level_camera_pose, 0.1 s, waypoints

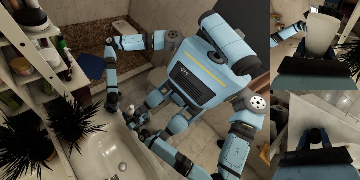R 7 879 410, 0 100 0, 96 0 -29, 33. L 112 745 344, -59 0 81, -81 0 -59, 49. Camera 897, 17 81 56, 98 -21 0
R502720353500600500596500471033 L528686336441500581419500441049

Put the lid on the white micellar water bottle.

R502719352500600500596500471023 L528686336441500581419500441039
